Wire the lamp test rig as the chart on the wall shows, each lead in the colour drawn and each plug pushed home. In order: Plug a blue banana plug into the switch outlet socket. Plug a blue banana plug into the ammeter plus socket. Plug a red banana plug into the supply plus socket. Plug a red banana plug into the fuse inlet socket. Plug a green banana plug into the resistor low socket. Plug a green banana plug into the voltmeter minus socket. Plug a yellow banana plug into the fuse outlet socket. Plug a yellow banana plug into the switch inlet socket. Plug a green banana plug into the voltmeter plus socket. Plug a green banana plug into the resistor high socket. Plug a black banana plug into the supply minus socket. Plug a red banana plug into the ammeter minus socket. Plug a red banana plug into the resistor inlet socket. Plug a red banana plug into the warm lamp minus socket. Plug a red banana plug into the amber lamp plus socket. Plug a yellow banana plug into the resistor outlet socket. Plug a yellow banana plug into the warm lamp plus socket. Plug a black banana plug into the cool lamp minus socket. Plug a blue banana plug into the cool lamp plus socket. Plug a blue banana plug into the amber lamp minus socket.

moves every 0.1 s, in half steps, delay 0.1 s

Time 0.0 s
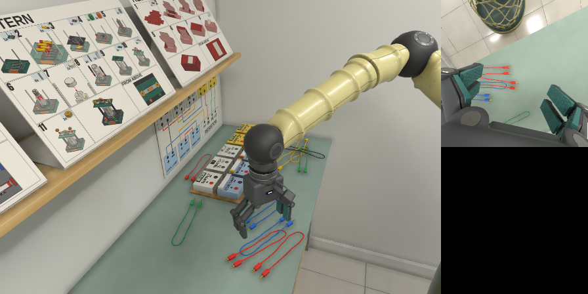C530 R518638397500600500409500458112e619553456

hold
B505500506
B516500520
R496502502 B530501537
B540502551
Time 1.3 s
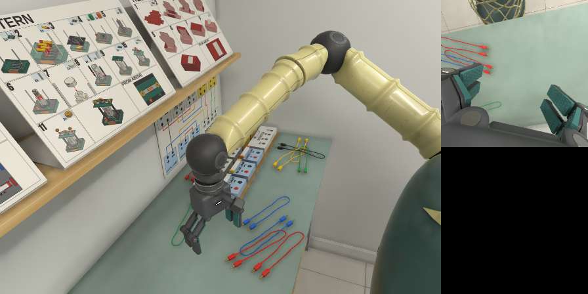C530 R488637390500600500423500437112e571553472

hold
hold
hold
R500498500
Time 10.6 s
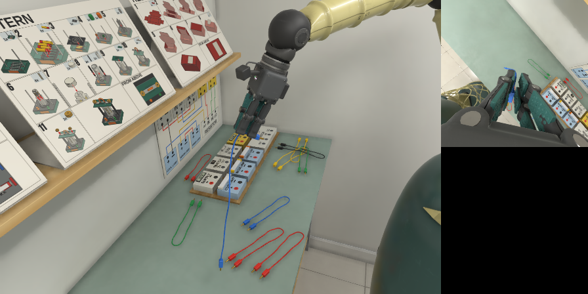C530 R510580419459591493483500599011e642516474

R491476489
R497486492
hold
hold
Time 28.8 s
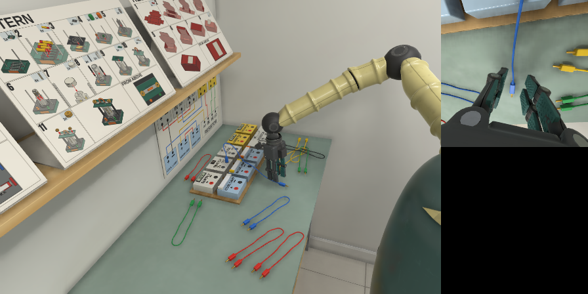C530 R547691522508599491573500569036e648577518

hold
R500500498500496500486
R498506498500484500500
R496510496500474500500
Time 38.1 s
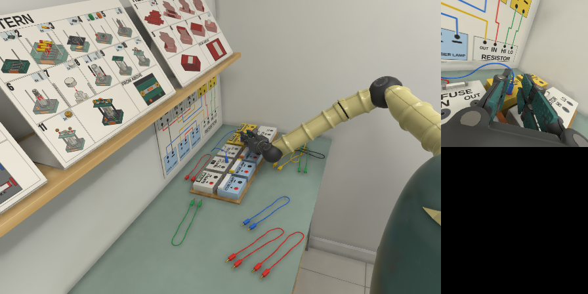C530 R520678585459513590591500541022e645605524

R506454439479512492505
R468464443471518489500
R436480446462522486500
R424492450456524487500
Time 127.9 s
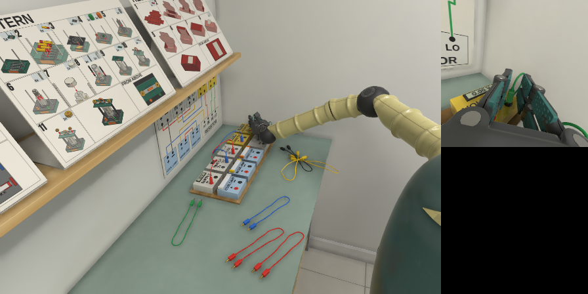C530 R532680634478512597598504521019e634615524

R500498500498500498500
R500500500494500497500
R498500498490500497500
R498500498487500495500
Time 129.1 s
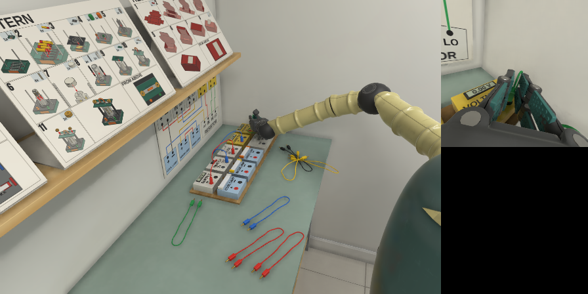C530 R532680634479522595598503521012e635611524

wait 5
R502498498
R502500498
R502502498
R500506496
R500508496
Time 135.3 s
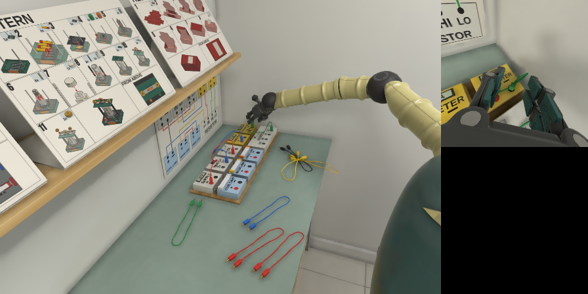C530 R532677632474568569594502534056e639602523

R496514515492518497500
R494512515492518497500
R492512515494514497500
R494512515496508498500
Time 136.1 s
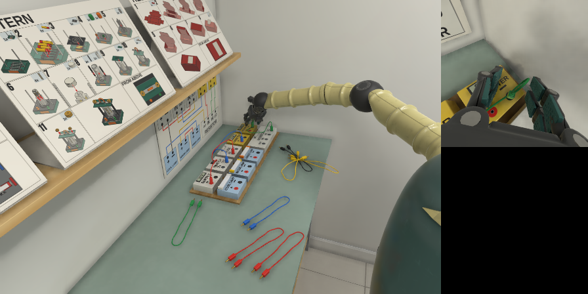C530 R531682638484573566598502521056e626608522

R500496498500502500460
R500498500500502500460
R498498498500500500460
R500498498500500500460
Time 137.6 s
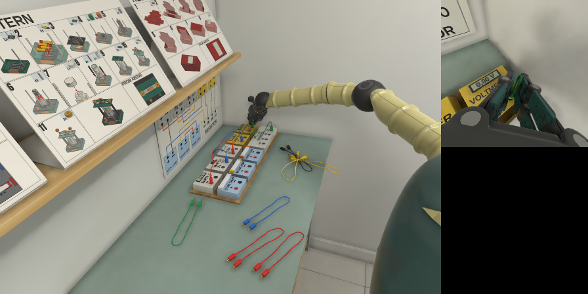C530 R531681638479573565596502529011e628608522

R498494498500466500500
R498494496502464500500
R498494496502462500500
R498494496500462500500
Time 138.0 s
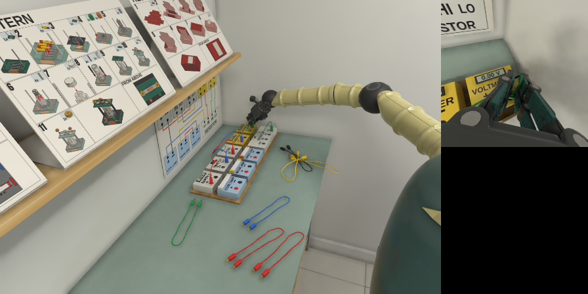C530 R530681638463573557585502553011e636611524

R498496496500464500500
R498498496500464502500
R498498496500464500500
R498500496500466500500
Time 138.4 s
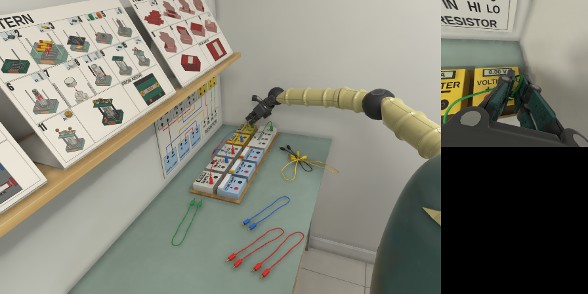C530 R530681637448573544567503574011e640618525

R498500496502472500500
R498500496502480500500
R500502496500490500500
hold
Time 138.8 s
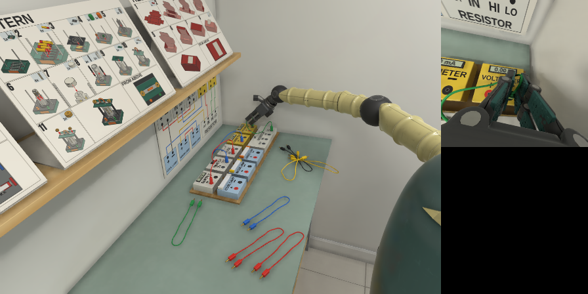C530 R529681637441573534552502586011e639624524

hold
R500502498
R500502500
R498502500
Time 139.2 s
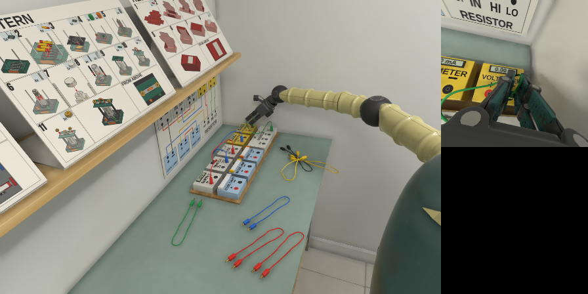C530 R529681637440573534551502586011e639625524

R498504500
R500506500500500500500
R500510500
R500512500
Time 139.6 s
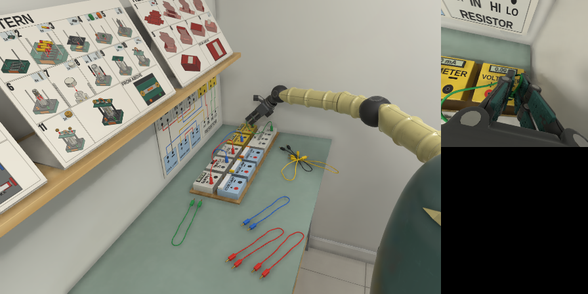C530 R529681637440573534551502586011e638625524

R500512500
R500514500
R500516500
R500518500
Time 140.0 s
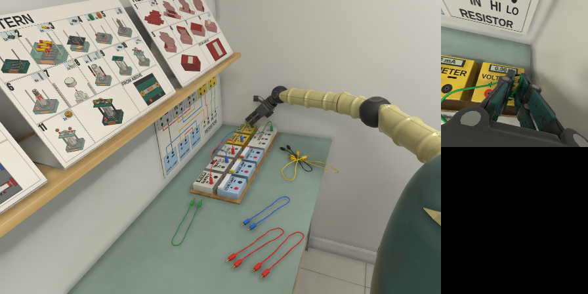C530 R529682637440573534551502586011e638626524

R500516500
R500518500
R500520500
R498522500
hold
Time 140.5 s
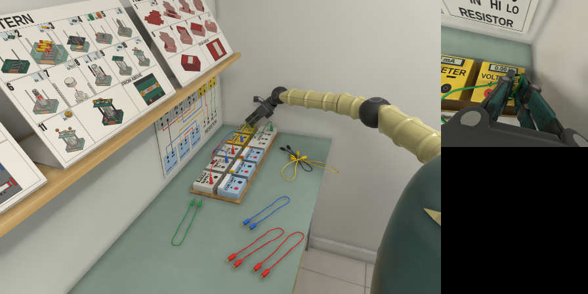C530 R529682637440572534551502586011e638626524

R498524500
hold
R498504502500500500500
R500504500
hold
R500504500
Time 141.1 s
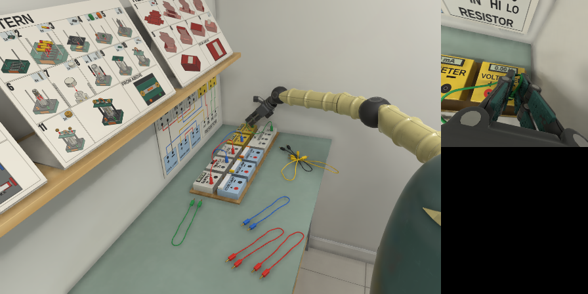C530 R529682637440573534551502586011e638626524

hold
hold
R500500500
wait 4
R500500500500500500515
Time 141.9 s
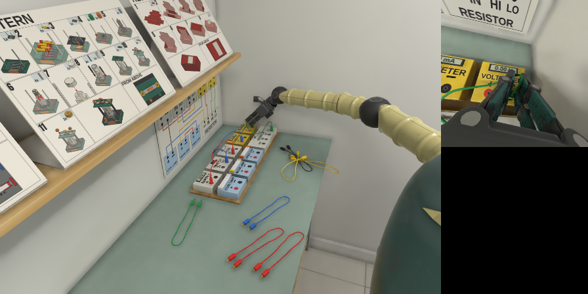C530 R529682637440573534551502586011e638626524

R500500500500500500511
hold
hold
R500496496
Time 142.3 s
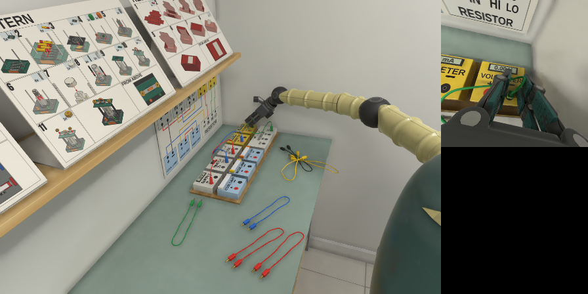C530 R529683637440573534551502586022e638626524

R504494496
R513482493
R521466488
R526450483
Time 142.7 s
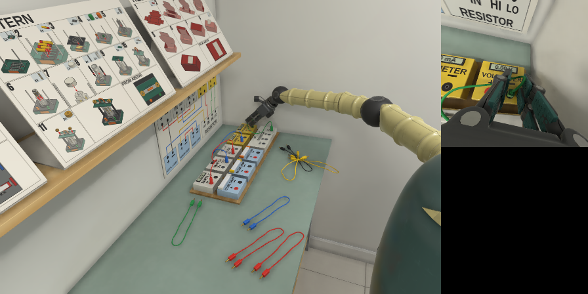C530 R531680636440573534551502586022e644623525

R530442479
R538446476498500496500
R549458471495500492500
R549454471490500485508
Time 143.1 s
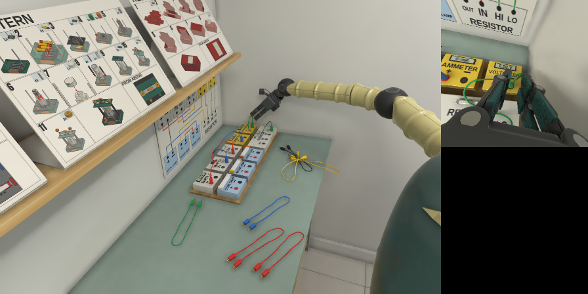C530 R539669631442574534552502586022e657614525

R542436475486498477500
R526424483483498474509
R515426490483500470500
R508440495485500473500
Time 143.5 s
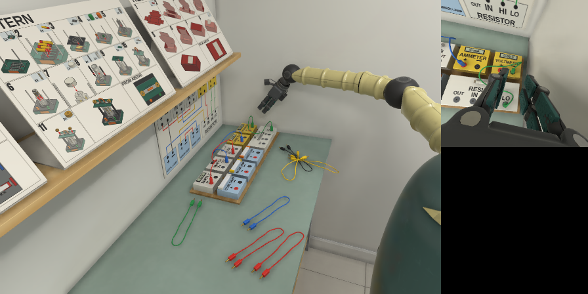C530 R548655627454585526552502586036e654603524

R502460496490500481500
R502480498493500487500
hold
R498498498
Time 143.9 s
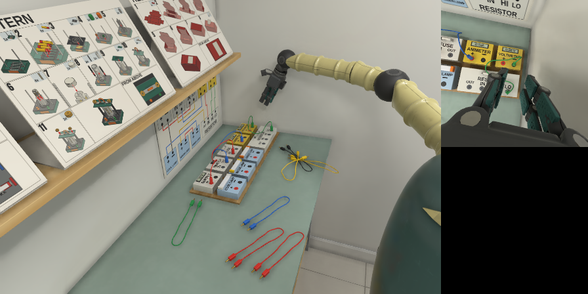C530 R549648627465592519552501586036e646599523

hold
hold
hold
hold
R498498496
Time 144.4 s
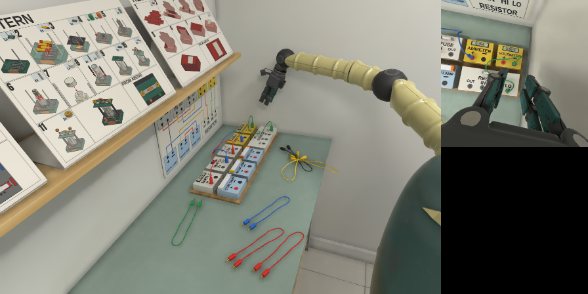C530 R549648627466592519552501586036e645599523

R499500492502496498500
R498502484503492494500
R499506474505488491500
R500510464507484489500
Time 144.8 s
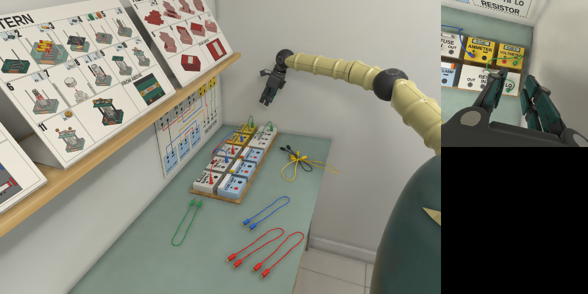C530 R548648625467592519549499587036e646599523

R504514459506482485500e522480498
R505518451506480483500e524474495
R508524441506476481500e528478497
R515532434506472479500e534482496
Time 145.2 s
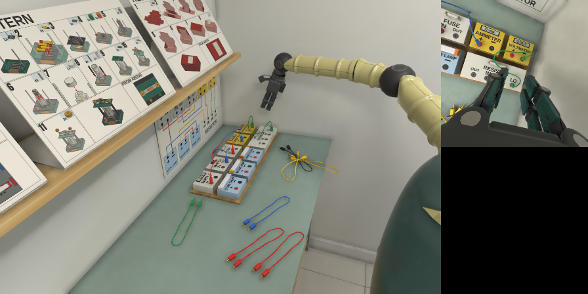C530 R549652615475595521534488593036e654594523

R523538429506472479500e536478496
R526542423504470477500e538480494
R533546416502470478500e540482494
R537550414502470478500e539480492
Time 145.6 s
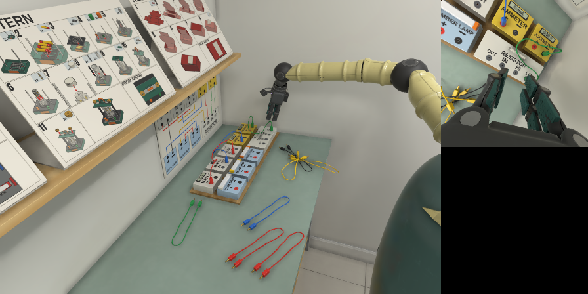C530 R554661599486597521510480597036e663589521

R543552411500470480500e543478489
R545552411498470480500e539482490
R547550413498472480500e537484490
R545546415498474482500e537486490
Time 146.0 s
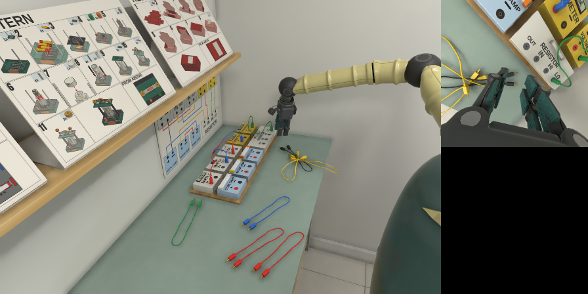C530 R563672582495598521487479597036e671586519

R542540419497476486500e531492493
R539536428495478488500e527494493
R536532438495482488500e521494494
R529524449497486490500e517494494
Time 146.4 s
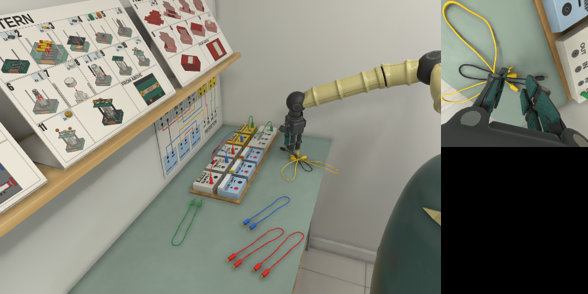C530 R572681564502598519467482593036e678583518

R520516462497490494500e510498497
R512508477498494496500e506496497
R505504489
hold
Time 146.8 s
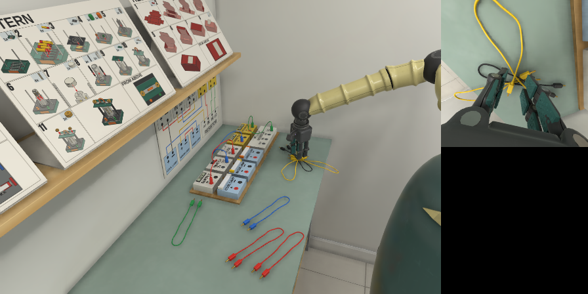C530 R578685555505598518459485590036e682582516

hold
hold
R502506502498500502495
R505514506496500504490
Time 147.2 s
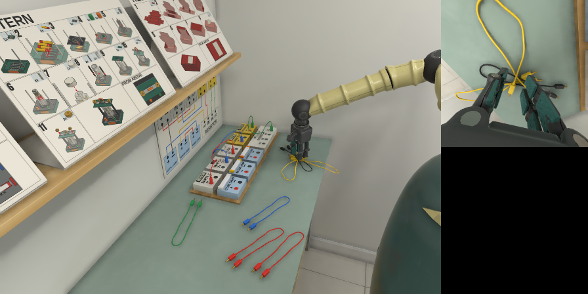C530 R577686555505598518459486590036e682582516

R507520509497500506500
R505520510499500506500
R503518508
R498514504500500502500
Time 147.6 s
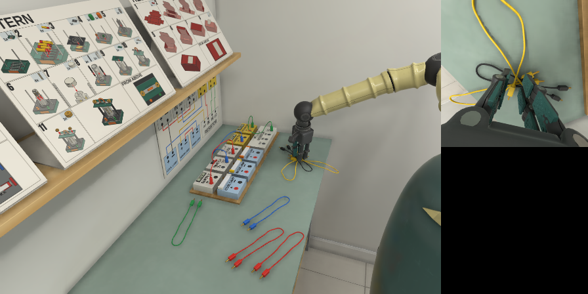C530 R579690557501599516459486590026e684585517

R498512500
R500512500
R500510502
hold
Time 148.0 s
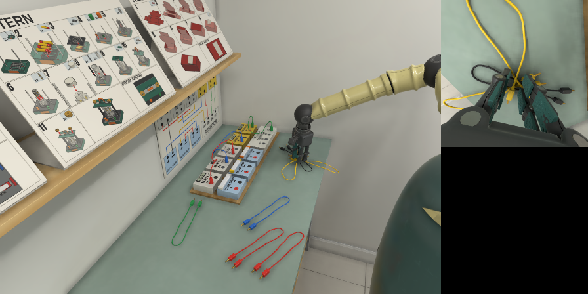C530 R579693558501599516459486590026e683587517

R498502500
R500500498500500500474
hold
hold
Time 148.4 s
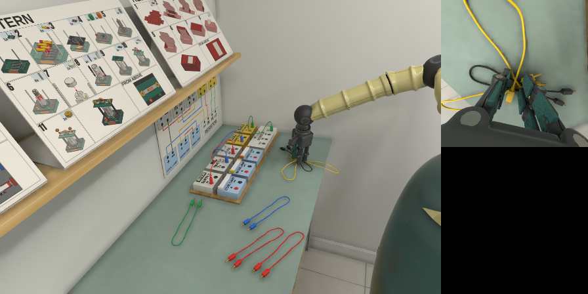C530 R579694558501599516459486590024e683587517

hold
hold
hold
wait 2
R498480500
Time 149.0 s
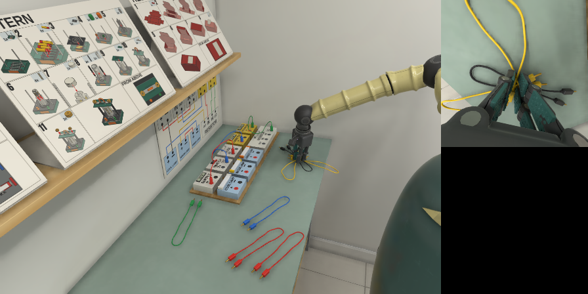C530 R579694558501599516459486590011e683587517

R494458501
R486436501498502504500
R476424505495506509500
R461424510490510517500
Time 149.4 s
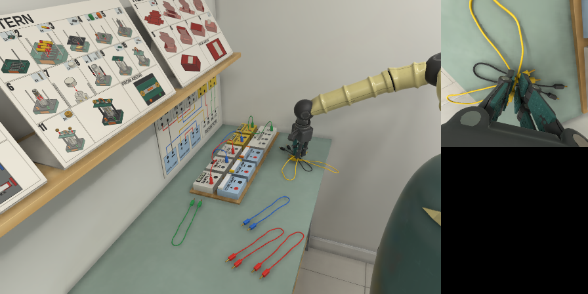C530 R577683559498599515461486591011e685583516

R443428516487514526500
R432438525485520534500
R427448530486522540500
R427458528487524546500
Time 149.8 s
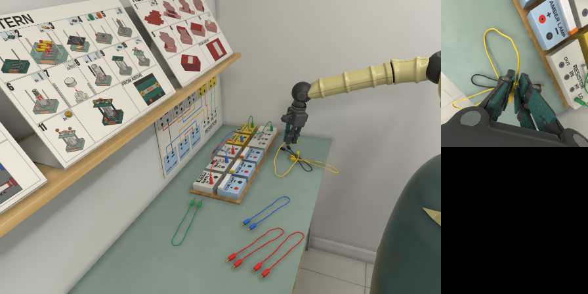C530 R564668563479598506475489596011e684584516

R426464526487524548500
R430472525489524547500
R432478527493524549500
R434482527497524551500
